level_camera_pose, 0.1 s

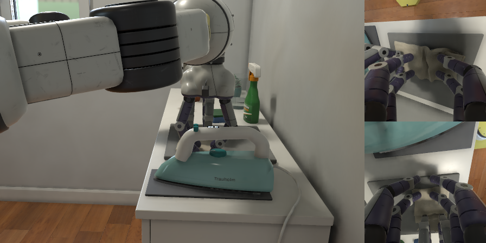R 75 362 967, 0 100 0, -99 0 11, 26, tips 29 -26 235, 29 26 234, -29 26 235, -29 -26 234. L 61 342 1117, -1 95 -32, 2 32 95, 70, tips 30 48 235, 29 -48 235, -29 -47 235, -29 48 234. Camera 1201, 1 29 96, 100 -2 0
R519590492500600500401500511026t500500500i500500500m500500500r500500500 L515585529499595468502532595070t500500500i500500500m500500500r500500500

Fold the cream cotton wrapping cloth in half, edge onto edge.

R519588491500600500400500509038t500493499i500507500m500511500r500492500 Lt500500501r500501501
